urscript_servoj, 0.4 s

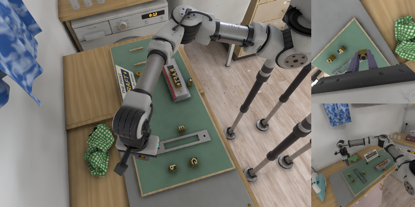R joints 27 104 -92 85 -76 89 -7, 793 153 979, 1 0 -100, 90 -44 1, 23. Torso joints 631. Base. Camera 760 387 1624, -7 -53 -84, -96 26 -8
servoj([0.4798, 1.8179, -1.6094, 1.4771, -1.3255, 1.5511, -0.1226])
rq_move(203)
set_torso([0.631])
set_base([0.000, 0.000, 0.0000])

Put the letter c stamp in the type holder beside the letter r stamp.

servoj([0.5949, 1.8465, -1.6111, 1.5948, -1.2949, 1.5254, 0.1897])
rq_move(211)
set_base([0.000, 0.000, 0.0001])
